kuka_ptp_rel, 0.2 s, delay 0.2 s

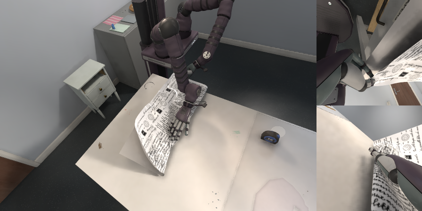R joints 27 38 -15 120 -123 55 166, 461 -608 859, 1 -31 -95, 3 -95 32, 33, tips 61 118 83, 27 160 110, 4 173 112, -18 161 110, -41 136 96. L joints -16 68 27 105 34 33 66, 251 -291 936, -56 -82 12, 22 0 98, 0, tips 12 -34 140, 16 -42 141, 7 -38 65, -9 -36 58, -23 -35 52. Torso joints 594. Camera 664 -994 1754, -40 42 -81, 83 54 -13

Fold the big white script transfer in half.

R: GRIP(32.5)
R: SET_middle({middle_x -0.4, middle_y -4.5, middle_z 6.4})
